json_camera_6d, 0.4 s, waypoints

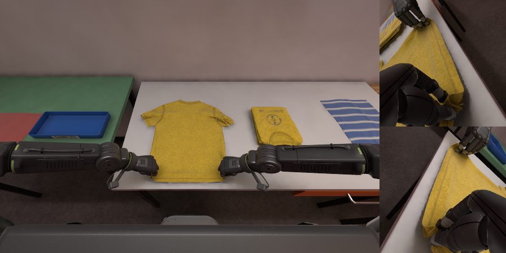R 145 196 604, -1 58 82, -98 -15 10, 0, tips 14 38 105, 18 48 107, 3 42 106, -11 38 102, -24 40 92. L -156 193 607, 0 58 82, -99 12 -9, 0, tips 15 -37 105, 18 -49 106, 2 -43 106, -11 -38 102, -23 -39 91. Base. Head 0 54. Camera 1454, 0 -58 -81
{"right": {"position": [0.145, 0.196, 0.604], "rotation": [-0.185, 0.802, -0.568, -0.983, -0.154, 0.102], "gripper": 0.000, "thumb": [0.014, 0.038, 0.105], "index": [0.018, 0.048, 0.107], "middle": [0.003, 0.042, 0.106], "ring": [-0.011, 0.038, 0.102], "little": [-0.024, 0.040, 0.092]}, "left": {"position": [-0.156, 0.193, 0.607], "rotation": [0.150, 0.807, -0.571, -0.989, 0.121, -0.089], "gripper": 0.000, "thumb": [0.015, -0.037, 0.105], "index": [0.018, -0.049, 0.106], "middle": [0.002, -0.043, 0.106], "ring": [-0.011, -0.038, 0.102], "little": [-0.023, -0.039, 0.091]}, "base": [0.000, 0.000, 0.000], "head": [0.002, 0.950]}

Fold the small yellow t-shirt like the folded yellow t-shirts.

{"right": {"position": [0.143, 0.197, 0.604], "rotation": [-0.185, 0.802, -0.568, -0.983, -0.154, 0.103], "gripper": 0.000, "thumb": [0.021, 0.082, 0.072], "index": [0.015, 0.017, 0.090], "middle": [0.005, 0.027, 0.096], "ring": [-0.011, 0.038, 0.102], "little": [-0.024, 0.040, 0.092]}, "left": {"position": [-0.156, 0.194, 0.606], "rotation": [0.151, 0.806, -0.572, -0.989, 0.121, -0.089], "gripper": 0.000, "thumb": [0.021, -0.082, 0.071], "index": [0.015, -0.021, 0.091], "middle": [0.005, -0.028, 0.097], "ring": [-0.011, -0.038, 0.102], "little": [-0.023, -0.039, 0.091]}, "base": [-0.056, 0.000, 0.000], "head": [0.002, 0.949]}
